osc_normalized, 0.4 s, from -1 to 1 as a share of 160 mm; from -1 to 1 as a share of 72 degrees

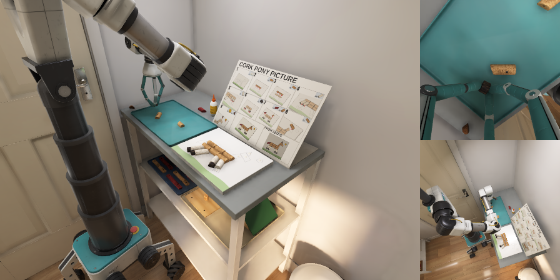R 398 109 58, -5 9 -99, -99 -14 3, 9, tips 0 -23 199, 4 1 200, -5 1 200. Base. Camera -180 -805 532, 61 57 -55, 68 -73 0

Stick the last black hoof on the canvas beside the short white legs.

[-0.117, -0.585, 0.055, -0.054, 0.013, -0.481, 1.00, 0.000, 0.000, 0.000, 0.000, 0.000, 0.000, 0.000, 0.000, 0.000, 0.000, 0.000, 0.000]
